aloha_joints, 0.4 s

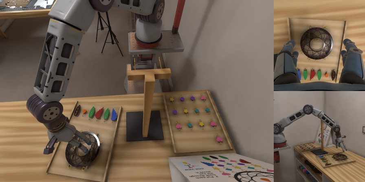R joints 34 56 76 9 36 56, 845 -399 939, 24 -5 -97, -13 -99 2, 126, tips 18 -74 147, 18 74 147, -18 74 147, -18 -74 147. Torso joints 513. Base. Camera 993 -106 1551, -56 1 -83, 6 100 -2
[0.601, 0.971, 1.318, 0.153, 0.630, 0.981, 1.00, 0.018, -0.074, 0.147, 0.018, 0.074, 0.147, -0.018, 0.074, 0.147, -0.018, -0.074, 0.147, 0.513, 0.000, 0.000, 0.000]

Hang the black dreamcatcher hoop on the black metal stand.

[0.581, 0.990, 1.302, 0.152, 0.625, 1.076, 1.00, 0.018, -0.074, 0.147, 0.018, 0.074, 0.147, -0.018, 0.074, 0.147, -0.018, -0.074, 0.147, 0.513, 0.000, 0.000, 0.000]
